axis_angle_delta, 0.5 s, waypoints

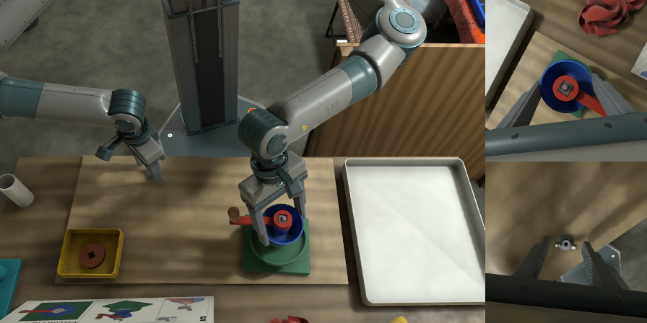R 421 -303 41, 0 0 -100, -92 -38 0, 61. L 707 -64 150, 34 10 -94, 29 -96 0, 90. Base. Camera 953 -262 958, -45 19 -87, 34 94 2

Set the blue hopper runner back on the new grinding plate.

right position: 0.0 0.0 -0.9; rotation: 0.04 -1.00 -0.03 0.2
left position: 0.0 0.0 0.1; rotation: 0.80 -0.59 0.06 0.1; gripper: 8.0
base: 0.0 0.0 0.0
